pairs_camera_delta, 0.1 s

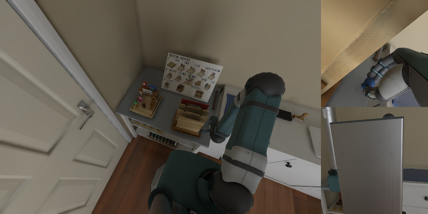R 365 122 912, 14 33 93, 33 -90 27, 18, tips 15 30 124, 24 63 126, 6 63 125. Base. Head 24 60. Camera 1653, 0 -50 -86

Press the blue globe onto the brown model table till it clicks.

position x=+0 y=+0 z=+0 grip=-5 thumb thumb_x=+1 thumb_y=+3 thumb_z=+0 index index_x=-1 index_y=-2 index_z=-1 middle middle_x=+0 middle_y=-1 middle_z=+0 | base forward=+0 left=+0 turn_left=+0.0 | head pan=-0.1 tilt=+0.0
